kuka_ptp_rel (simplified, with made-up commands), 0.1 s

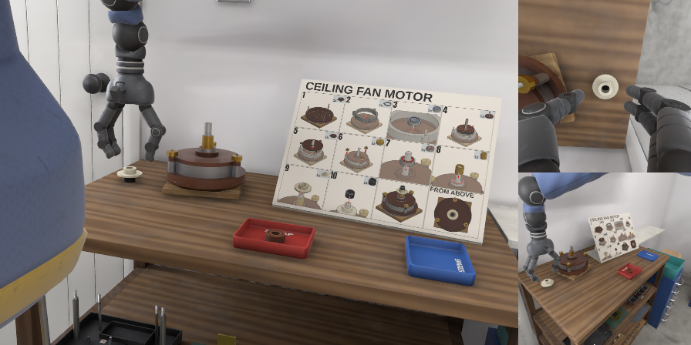R joints 106 -2 -121 79 -61 22 80, 813 168 76, 0 0 -100, -5 100 0, 70, tips 0 -47 177, 15 45 178, -15 46 178. Torso joints 682. Base. Camera -189 -428 350, 93 26 -26, 29 -96 7

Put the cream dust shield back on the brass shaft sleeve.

PTP_REL {A1 -0.87, A2 -0.07, A3 -0.22, A4 -0.21, A5 0.29, A6 -0.71, A7 -0.06}
GRIP(70.2)
